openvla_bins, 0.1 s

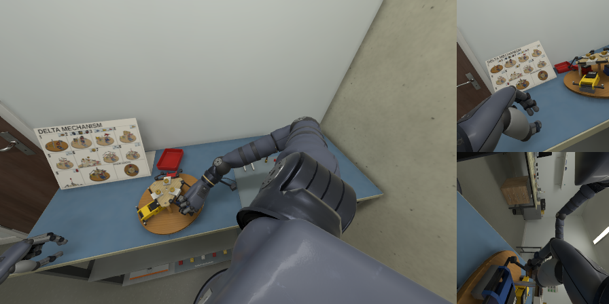R -172 218 591, -74 49 46, -12 57 -81, 0, tips 12 41 124, 24 48 125, 6 50 125, -10 41 60, -21 40 54. L -544 310 488, 27 34 90, 19 90 -40, 16, tips 15 -31 124, 24 -62 125, 6 -63 126, -10 -40 66, -21 -39 59. Base. Head -55 46. Camera 666, 0 -70 -71

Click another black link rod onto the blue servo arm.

128 126 125 128 128 128 0 128 128 128 128 128 128 128 128 128 128 128 128 128 128 128 128 128 128 128 128 128 44 128 128 128 128 128 128 128 128 128 128 128 128 128 128 128 128 128 128 128 128
